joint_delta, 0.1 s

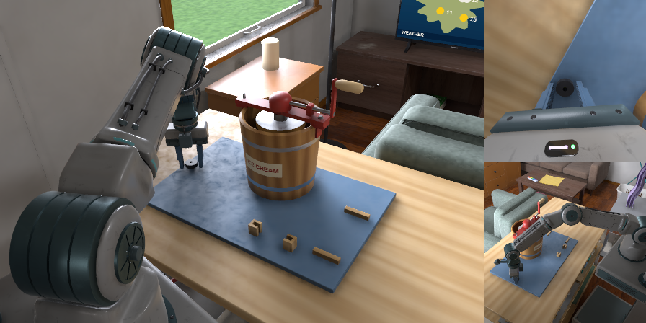R joints -33 75 23 57 -29 53 13, 539 462 28, 0 0 -100, 71 -71 0, 43. Torso joints 580. Base. Camera -44 -383 705, 56 61 -56, 71 -70 -5

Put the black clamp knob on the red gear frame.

R500501500499500500500457 B500500500
